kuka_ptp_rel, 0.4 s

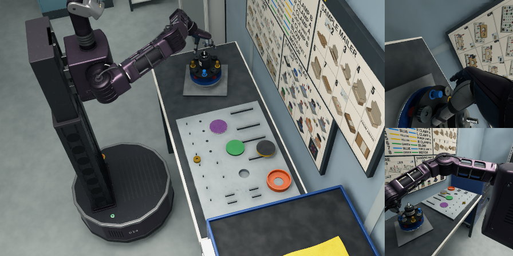R joints 101 -16 -116 68 -109 81 -99, 534 134 145, 0 -35 -94, 100 1 -1, 58, tips 13 -10 104, 12 86 105, 5 37 63, -9 34 56, -18 33 50. Torso joints 590. Base. Camera 131 -1399 1577, 12 61 -78, 96 -28 -7

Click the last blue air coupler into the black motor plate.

PTP_REL {A1 -0.78, A2 -0.20, A3 -0.53, A4 -0.25, A5 -0.49, A6 -0.39, A7 0.42}
GRIP(38.2)
SET_thumb({thumb_x 0.1, thumb_y 9.5, thumb_z -0.3})
SET_index({index_x 0.0, index_y -10.7, index_z -0.9})
SET_little({little_x -0.3, little_y 0.0, little_z -1.0})
